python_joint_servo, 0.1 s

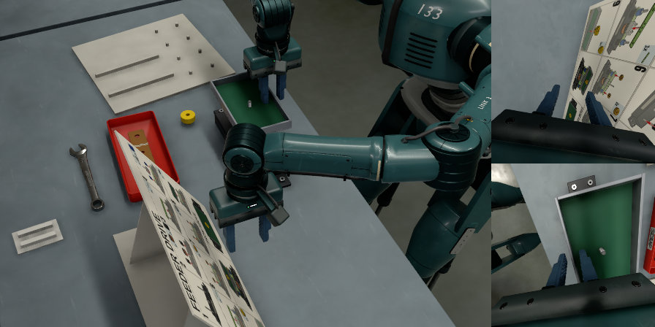R joints 97 43 -95 126 -86 87 -2, 344 -130 133, -1 0 -100, 100 -8 -1, 25. L joints 98 32 -98 67 -82 89 -60, 578 222 158, 0 -1 -100, 100 -8 0, 50. Torso joints 405. Base. Camera 933 973 1128, -31 -65 -69, -90 44 -2
right.servo_j([1.692, 0.747, -1.661, 2.204, -1.498, 1.511, -0.035])
right.gripper.move(0.025)
left.servo_j([1.716, 0.563, -1.713, 1.176, -1.427, 1.556, -1.043])
left.gripper.move(0.050)
torso.move(0.405)
base.move(0.000, 0.000, 0.000)

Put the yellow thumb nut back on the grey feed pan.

right.servo_j([1.701, 0.747, -1.652, 2.203, -1.483, 1.520, -0.036])
